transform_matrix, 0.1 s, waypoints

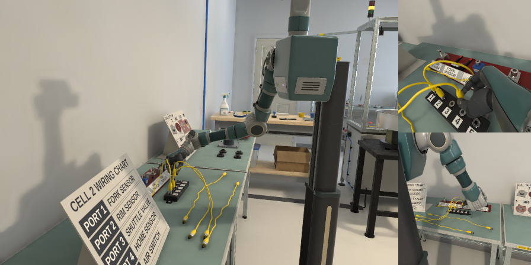R 500 -224 78, -7 76 -65, 100 9 0, 1, tips 16 36 123, 16 59 124, 7 45 62, -10 43 55, -22 42 51. Base. Camera 459 1193 535, -5 -98 -18, -100 4 3
matrix: -0.061 0.996 -0.067 0.500 0.646 0.091 0.758 -0.224 0.761 0.003 -0.648 0.078; gripper: 0.001; thumb: 0.016 0.036 0.123; index: 0.016 0.059 0.124; middle: 0.007 0.045 0.062; ring: -0.010 0.043 0.055; little: -0.022 0.042 0.051
base: 0.000 0.000 0.000

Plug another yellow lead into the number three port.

matrix: -0.060 0.996 -0.067 0.499 0.647 0.090 0.757 -0.224 0.760 0.002 -0.650 0.078; gripper: 0.000; thumb: 0.020 0.048 0.119; index: 0.018 0.046 0.119; middle: 0.007 0.045 0.063; ring: -0.011 0.044 0.054
